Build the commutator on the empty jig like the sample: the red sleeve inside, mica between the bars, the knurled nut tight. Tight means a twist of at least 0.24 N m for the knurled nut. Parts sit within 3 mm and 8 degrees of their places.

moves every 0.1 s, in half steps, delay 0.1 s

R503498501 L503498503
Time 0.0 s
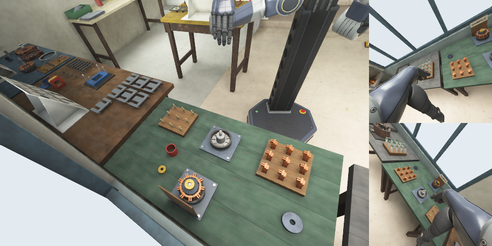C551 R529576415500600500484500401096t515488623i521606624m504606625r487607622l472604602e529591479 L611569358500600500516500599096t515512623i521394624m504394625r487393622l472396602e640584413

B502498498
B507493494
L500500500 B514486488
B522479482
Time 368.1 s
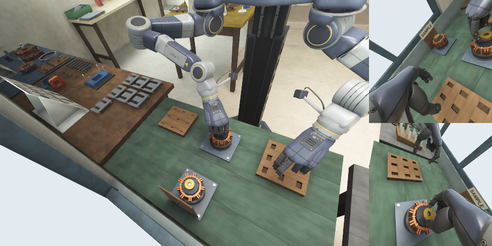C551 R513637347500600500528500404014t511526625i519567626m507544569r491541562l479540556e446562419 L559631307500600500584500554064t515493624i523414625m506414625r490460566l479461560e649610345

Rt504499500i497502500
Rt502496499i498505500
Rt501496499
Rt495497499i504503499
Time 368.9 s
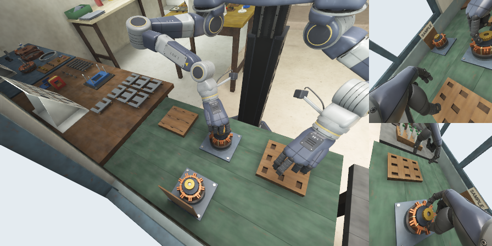C551 R513636347500600500528500404017t500525624i530569626m507544569r491541562l479540556e446562419 L559631307500600500584500554064t515493624i523414625m506414625r490460566l479461560e649610345

Rt502511500i498490499
Rt509511499i494489498
Rt510507500i494492498
Rt509505500i494494498
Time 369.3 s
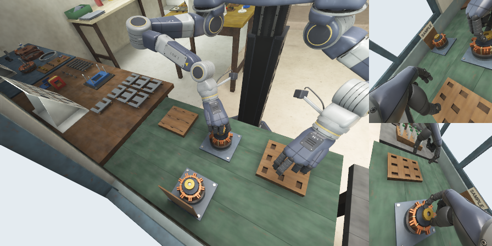C551 R513637347500600500528500404003t498534624i532560625m507544569r491541562l479540556e446562419 L559631307500600500584500554064t515493624i523414625m506414625r490460566l479461560e649610345

Rt509504500i494495498
Rt510504499i493495498
Rt511505498i493495497
Rt512505498i492494497
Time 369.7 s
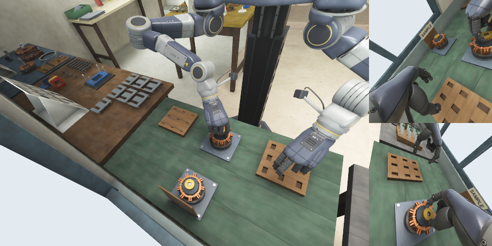C551 R513637347500600500528500404009t502530625i527564626m507544569r491541562l479540556e446562419 L559631307500600500584500554064t515493624i523414625m506414625r490460566l479461560e649610345

Rt512507498i492494498
Rt512508498i493493498
Rt510509498i495492498
Rt505499500i496501500
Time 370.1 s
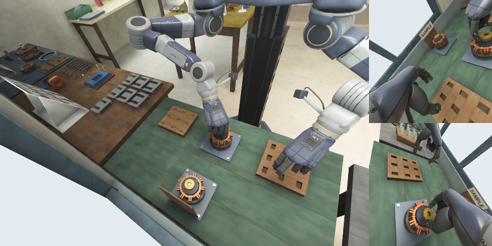C551 R513637347500600500528500404014t512526625i517567625m507544569r491541562l479540556e446562419 L559631307500600500584500554064t515493624i523414625m506414625r490460566l479461560e649610345

Rt503497500i498504500
Rt502495500i499505500
Rt498496500i502504500
Rt490499500i509501500
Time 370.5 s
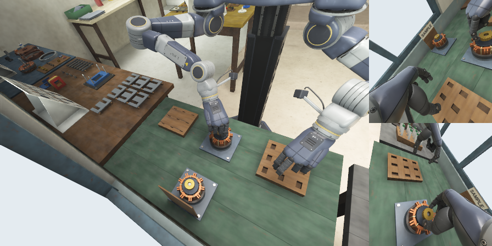C551 R513636347500600500528500404021t516522625i514572625m507544569r491541562l479540556e446562419 L559631307500600500584500554064t515493624i523414625m506414625r490460566l479461560e649610345

Rt483505500i516495500
R499500503t482509500i517491500
Rt489510499i510491499
Rt499510499i501491499
